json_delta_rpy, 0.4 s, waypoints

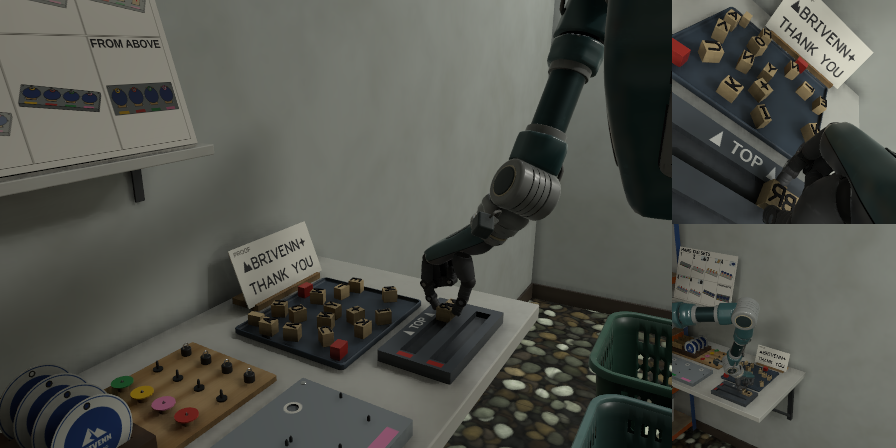R 336 -372 40, 0 -2 -100, 99 -11 0, 9, tips 15 30 124, 16 64 125, 7 45 63, -10 43 56, -22 42 51. Base. Camera 87 390 412, 49 -83 -29, -87 -50 -3

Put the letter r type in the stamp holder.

{"arm": {"position": {"x": -0.1, "y": -1.0, "z": -3.5}, "grip": 0.00, "thumb": {"thumb_x": 0.5, "thumb_y": 9.0, "thumb_z": -2.1}, "index": {"index_x": 1.2, "index_y": -9.0, "index_z": -2.4}, "ring": {"ring_x": -0.1, "ring_y": 0.2, "ring_z": -0.4}, "little": {"little_x": 0.3, "little_y": 0.1, "little_z": 0.2}}, "base": {"forward": -0.1, "left": 0.1, "turn_left": 0.0}}
